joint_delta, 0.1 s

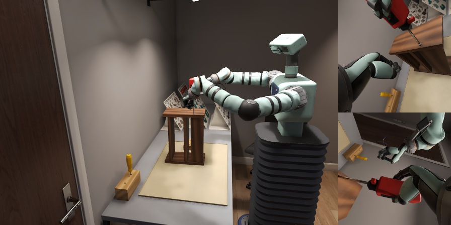R joints 88 28 -60 102 50 -86 34, 531 78 500, 84 -20 -50, 33 93 19, 32, tips -8 18 100, 17 60 105, 6 65 105. L joints 71 61 -47 91 108 -79 26, 554 199 409, 4 -3 -100, -77 64 -5, 0, tips 29 -54 86, 17 -35 53, 5 -33 53. Torso joints 372. Base. Camera 370 1484 821, 21 -93 -31, -98 -21 -4

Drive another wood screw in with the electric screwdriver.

R495499491490508501493485t526550472i500460479m499476492 L502496499493500498498500t500500500i501500501m500500500 B500500500
